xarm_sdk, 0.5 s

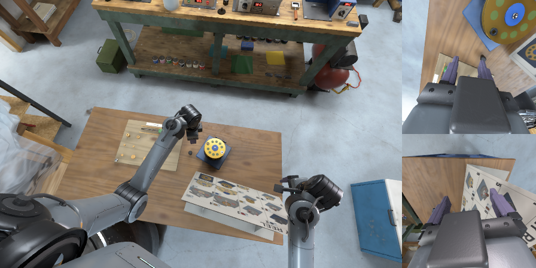R 401 -245 198, 0 0 -100, -86 -51 0, 94. L 467 212 109, -1 0 -100, -81 -58 1, 47. Base. Camera 210 27 912, 33 18 -93, 47 -88 0
right.set_servo_cartesian([401.2, -245.4, 198.4, -180.0, 0.1, -59.0])
right.set_gripper_position(850)
left.set_servo_cartesian([466.8, 211.8, 108.9, 179.5, 0.1, -54.3])
left.set_gripper_position(429)
base.move(0.0, 0.0, 0.0)

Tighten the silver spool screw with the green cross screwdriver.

right.set_servo_cartesian([401.1, -245.4, 198.3, -180.0, 0.1, -59.0])
left.set_servo_cartesian([460.6, 321.9, 85.0, 179.8, 0.0, -68.4])
